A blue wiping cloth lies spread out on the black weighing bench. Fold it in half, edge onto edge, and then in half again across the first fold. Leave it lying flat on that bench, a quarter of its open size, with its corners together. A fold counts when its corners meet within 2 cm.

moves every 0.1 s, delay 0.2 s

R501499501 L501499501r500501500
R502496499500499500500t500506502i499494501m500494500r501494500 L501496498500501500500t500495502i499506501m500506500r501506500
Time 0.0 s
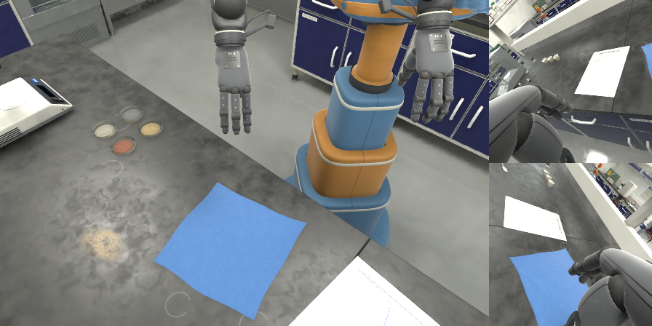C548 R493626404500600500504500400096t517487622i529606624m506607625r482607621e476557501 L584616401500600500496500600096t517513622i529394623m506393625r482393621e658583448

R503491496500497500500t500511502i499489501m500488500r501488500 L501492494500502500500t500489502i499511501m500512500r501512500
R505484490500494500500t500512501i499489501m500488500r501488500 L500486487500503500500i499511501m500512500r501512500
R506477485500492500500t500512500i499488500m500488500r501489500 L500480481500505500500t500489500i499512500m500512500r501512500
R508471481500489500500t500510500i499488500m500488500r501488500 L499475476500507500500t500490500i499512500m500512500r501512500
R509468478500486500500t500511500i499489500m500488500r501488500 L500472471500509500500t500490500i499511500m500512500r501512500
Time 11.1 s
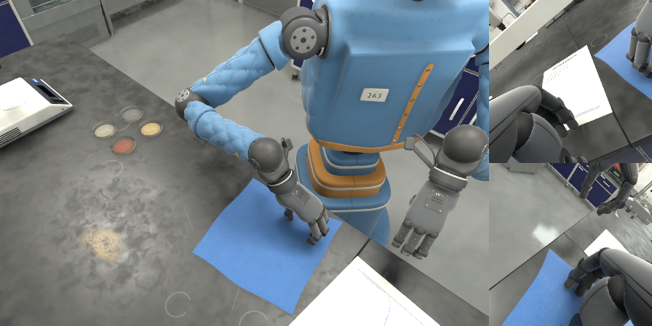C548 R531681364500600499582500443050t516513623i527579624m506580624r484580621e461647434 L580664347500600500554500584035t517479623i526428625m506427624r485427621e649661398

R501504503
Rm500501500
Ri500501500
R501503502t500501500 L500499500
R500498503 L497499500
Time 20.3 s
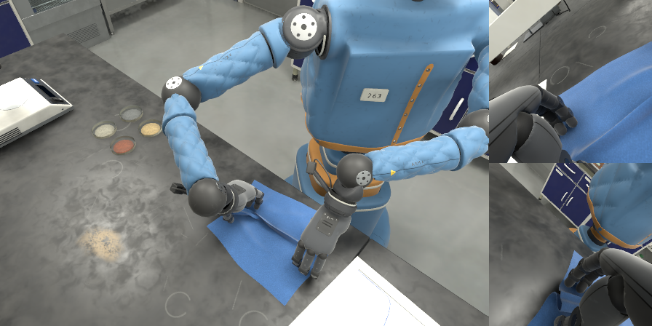C548 R489681372500600500557500582041t517526624i527582625m506585624r484589621e458629421 L531680344499600500557501582045t517484623i526423625m506423624r485422621e621627387

Rt500496501r501488500
Rt500495502i500498501
Rt500496501m500498500r500496500
Ri500498500r500497500
hold
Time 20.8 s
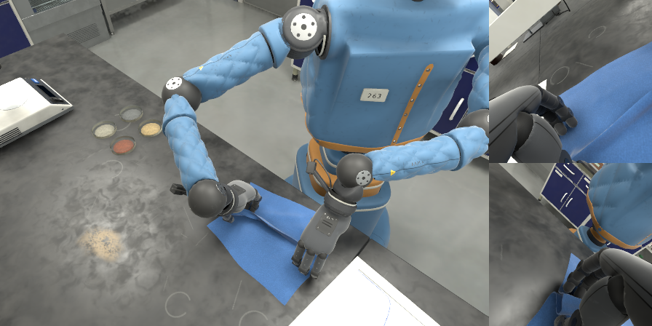C548 R489681373500600501557499582032t517525623i526574625m506574624r485570621e458629421 L531680344499600500557501582045t517484623i526423625m506423624r485422621e621627387

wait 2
R499498501 L501499502500501500500t500503500i500497500m500497500r500497500
R500492501t500496501i500499500r500502500 L502499502500502500500t500507500i501492500m500492500r499493500
R501490501499501500500t500495500i500502500m500502500r499506500 L503498503500504500500
R502491502t500495500i500504500m500503500r499508500 L503497504500504501500
R503495503500501500500 L503498503500503501500i500499500r500498500
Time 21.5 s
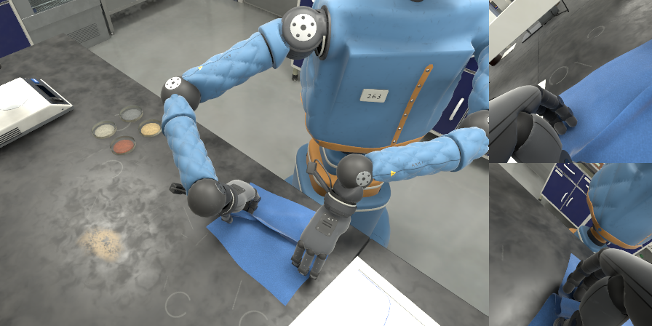C548 R489680372500600501557500582034t517522623i526572624m506573624r486568621e458628421 L531680344500600500558501581050t517487623i527420625m506420624r484420621e621627387

R503497503500502500500 L502500503500503500500
R503498504500502500500 L501502502
R504498504500502500500 L501504502
R504499504500503500500 L501505501
R504499504 L501504501
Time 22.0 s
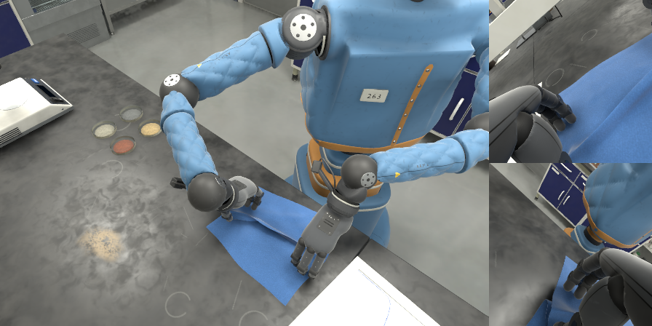C548 R490678373500600500559500581042t517518623i526576624m506576624r485576621e457627422 L531680345499600500563501578059t517491623i527415625m506415624r484415621e623628386

R504499504499502500500 L502505501
R503500502 Lt501500501
R502500501500501500500
R501499501
Li500499500
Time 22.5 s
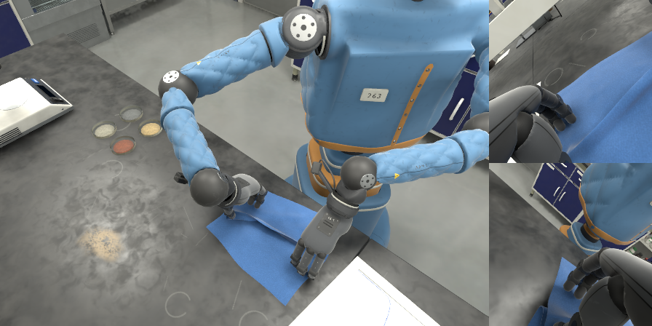C548 R492678375500600499562501578042t517518623i526576624m506576624r485576621e456627424 L531681345499600500563501578060t516492623i527416625m506415624r484415621e623628386

Lt501498500i500502500m500502501r500502500
Lt500492500i499508500m500508501r501508500
Lt500489500i499512500m500512500r501512500
Lt500488500i499512500m500512500r501512500
Lt501489500i499505500m500505500r500505500
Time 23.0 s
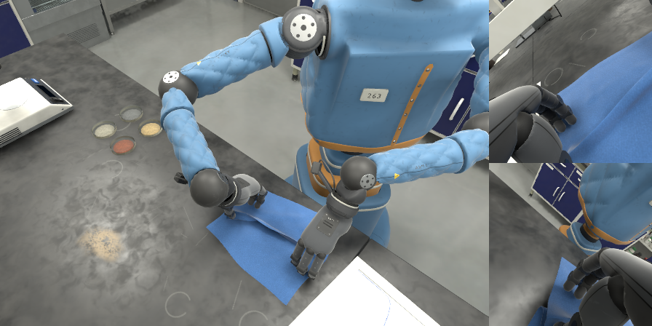C548 R492678375500600500562500578042t517518623i526576624m506576624r485576621e456627424 L531681345499600500563501578054t516490624i527420625m506419625r484420621e623628386

Lt501494500m500501500r500504500
L502505500499500500500t502487498i499508498m500504499r501506500
Lt503473494i499517496m500509498
Lt504462488i498523494m500513497r500505500
Li499518495m500511497r500505500
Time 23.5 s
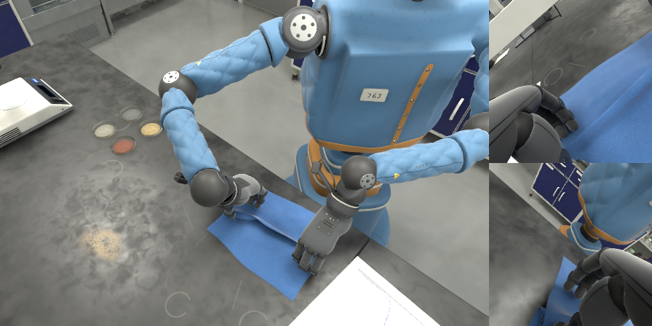C548 R492678375500600500562500578042t517518623i526576624m506576624r485576621e456627424 L531681345499600500563500578034t516480623i526431624m506429624r485431621e623628386

Lt501489496i499509498m500507499r501507500
L502502502t501498501i500505500m500503501r501508500
Lt500504502i500503500m500501502r501507500
Lt500505503i500502501r500505499
Lt500506503r500505500
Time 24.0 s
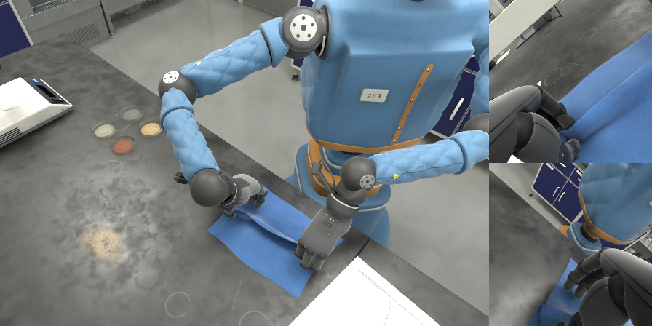C548 R492678375500600500562500578042t517518623i526576624m506576624r485576621e456627424 L531681345499600499563502578000t518458619i524444622m506442622r486441621e623629386

L502503502500500500500t500505502i500500501m500500501
Lt500505501i500499501r500503500
Lt500505501m500501501
Lt500505502m500500501
Lt500505502i500498501
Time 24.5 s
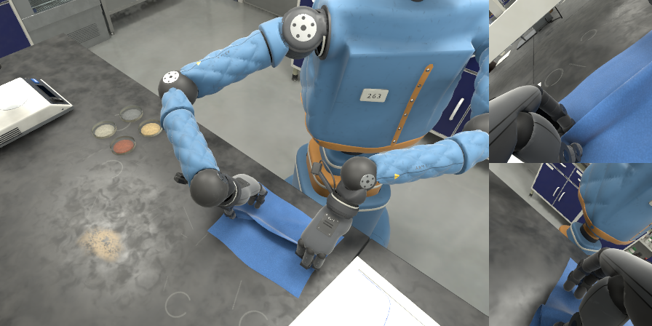C548 R492678375500600500562500578042t517518623i526576624m506576624r485576621e456627424 L531681345498600499563502577002t517464621i524446623m506443623r487447621e623629386

R501499501 Lr500501500
hold
Lm500500501
R501498501t500503500i500498500m500498500r500498500 Lt500502501i500500501
R500493500t500505500i500496500m500496500r500495500 Lt501491497i500506498m500504499
R499486498i500496500 Lt502479491i499513494m500507497r500501500
R497481492t500504500i500496500m500496500r500496500 L502504502500500500500t504470486i499518492m500510496r500502500
R495481484500501500500t500503500i500496500m500496500r500496500
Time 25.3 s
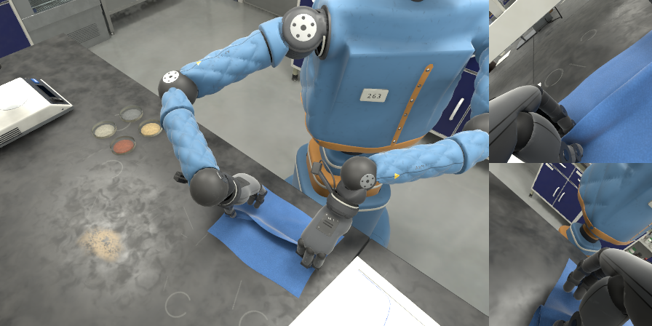C548 R492677375500600500562500578036t517521623i526573624m506573624r485573621e456626424 L531681345498600499563502577000t517463622i524448623m506446623r487448621e623629386

R492490477t500503500i500496500m500496500e509498480
R490501475i500498500m500500501e510495478 L502504501500500500500t505471486i498520491m500508497r500502500
R491508480t501514497i499493498m500497499e509497483 Lt505471485r500502500
R494513487t500501500i500499500m500499500 Lt505470485m500509496
R497515492t501510498i499494499m500496499 Li498521490
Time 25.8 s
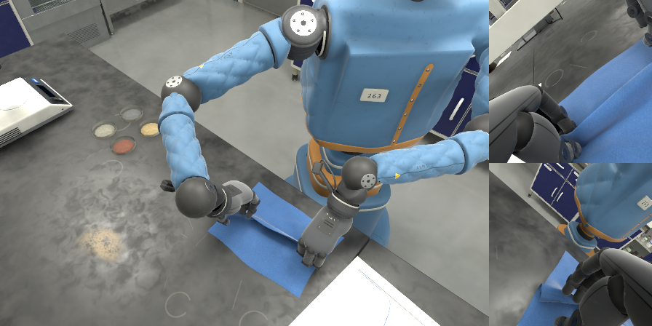C548 R487672364501600500563499578027t517525623i525568624m506569625r486568621e459625416 L531681345497600498563503577000t516461622i524448624m506449623r487451621e624629386

R499515496t499494502i500503501m500500501 Lt505469484m500509496
R499513498499501501500 L502503502
R500511500 L502501502t506468484
R501506501m500501500 L502499502i498521490
R501503501500499500500t500498500 L502498501
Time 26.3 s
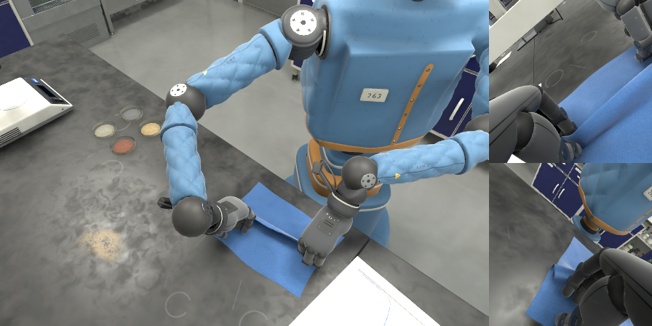C548 R485681360500600500564500577023t517527624i525567624m506567625r486568621e462627412 L531681345497600498563503577000t516461622i524449624m506450623r487452621e624629386

R500503498500497500500t500497500 L502498500499500500500t506467483m500510495
R499502494500496500500 Li498522489
R498502491500495500500
R497503491500494501500t499496501i500501501e510499485
R498503490500493501500e510496484
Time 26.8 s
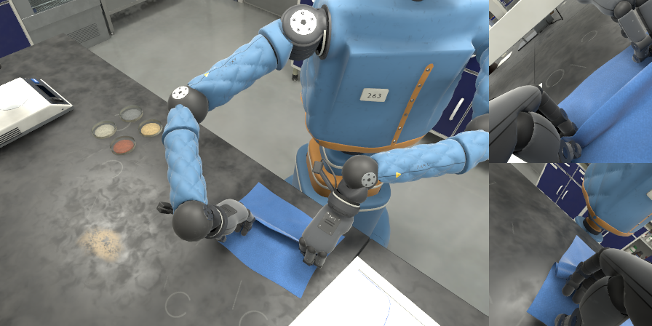C548 R485681358500600499560500580024t517527623i525568624m506568624r486568621e463628411 L532681345498600498563503577000t516461622i524449625m506450624r487452621e624629386

R498502489500493500500t499495501e512498484
R498503489500493500500e513500484 L500499501
R498503489499493501500e512498485
R499503490499493501500t499495501e512498485
R499503490500493500500t499494501i500501500e513496485
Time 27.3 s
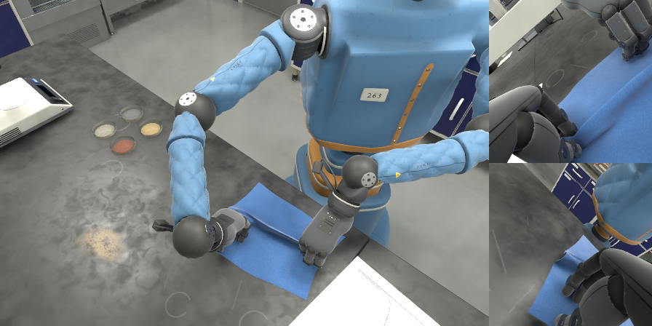C548 R483681352500600500550500587024t517527623i525568625m506568624r486568621e468626403 L532681345498600498563503577000t516461622i524449625m506450624r487452621e624629386

R499503490500493500500e513495486
R500503492499495501500e510496489
R501502496499497501500
Rt500493501
Ri500502500
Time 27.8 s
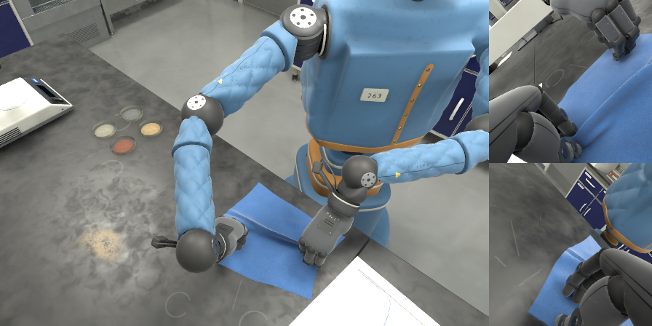C548 R482681347500600500540500592024t517527623i525568625m506568624r486568621e473623397 L532681345498600498563503577000t516461622i524449625m506450624r487452621e624629386

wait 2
R501496503
R502489507500501500500t499494501i500502501e495493503
R505483516500503500500t500499500i500500501e486487511
R509482526500505500500t500503500i500499500e480488519
R511487534500505500500t500505499e478494524
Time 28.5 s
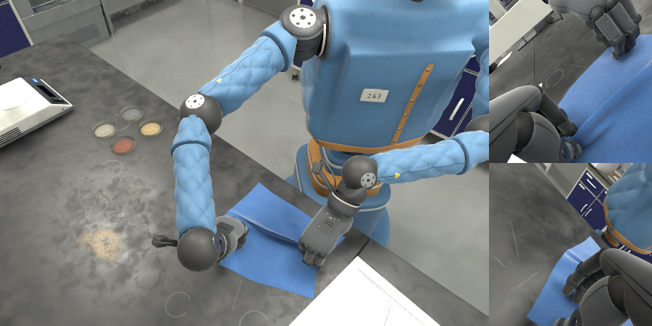C548 R483679348500600500540500592031t517521624i526569625m506568624r486568621e472622398 L531681345498600498563503577000t516461622i524449625m506450624r487452621e624629386

R512494537500505499500e479496527
R512501533501505499500
R510506527501505499500
R507510520
R504511513500502500500
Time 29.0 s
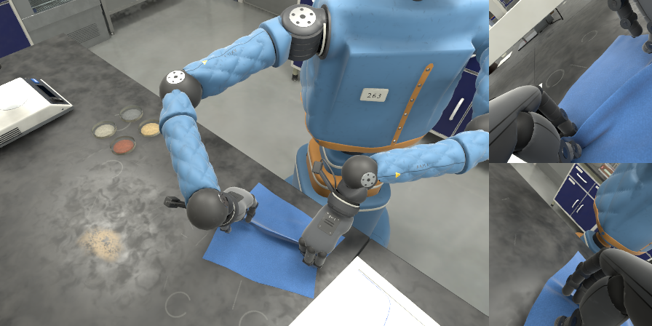C548 R488675364499600499548501588026t517525623i525568625m506568624r486568621e460617412 L532681345498600498563503577000t516461622i524449625m506450624r487452621e624629386

R503512508
R502511505
R501506503
L501499501
hold
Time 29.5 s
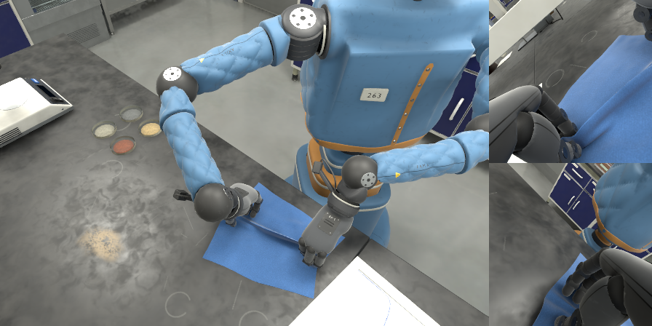C548 R491681370500600500551501586026t516525623i525567624m506568624r486568621e458619416 L532681345498600498563503577000t516461622i524449625m506450624r487452621e624629386

hold
Rt500504500i500497500m500496500r500496500
R501505501
Rm500496500r500496500
Rt500505500i500497500m500496500r500496500
Rm500496500r500496500
